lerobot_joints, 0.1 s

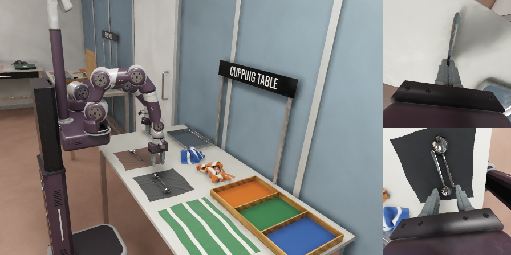R joints 22 12 60 93 1 15 -112, 343 -300 130, 1 0 -100, -100 1 -1, 40. L joints 15 77 12 47 0 44 -94, 572 323 39, 0 0 -100, 98 19 0, 5. Torso joints 809. Base. Camera -288 -1559 885, 52 78 -36, 84 -53 6
{"right_j1.pos": 21.9, "right_j2.pos": 11.7, "right_j3.pos": 59.7, "right_j4.pos": 93.1, "right_j5.pos": 0.8, "right_j6.pos": 15.0, "right_j7.pos": -112.0, "right_grip.pos": 43, "left_j1.pos": 14.6, "left_j2.pos": 77.2, "left_j3.pos": 11.9, "left_j4.pos": 47.0, "left_j5.pos": -0.2, "left_j6.pos": 43.6, "left_j7.pos": -93.6, "left_grip.pos": 5, "t1.pos": 808.7, "forward.pos": 0.0, "left.pos": 0.0, "turn_left.pos": 0.0}

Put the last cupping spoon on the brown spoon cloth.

{"right_j1.pos": 21.9, "right_j2.pos": 11.7, "right_j3.pos": 59.7, "right_j4.pos": 93.1, "right_j5.pos": 0.8, "right_j6.pos": 15.0, "right_j7.pos": -112.1, "right_grip.pos": 43, "left_j1.pos": 12.9, "left_j2.pos": 66.6, "left_j3.pos": 16.4, "left_j4.pos": 56.5, "left_j5.pos": -0.1, "left_j6.pos": 40.6, "left_j7.pos": -91.9, "left_grip.pos": 0, "t1.pos": 808.6, "forward.pos": 0.0, "left.pos": 0.0, "turn_left.pos": 0.0}
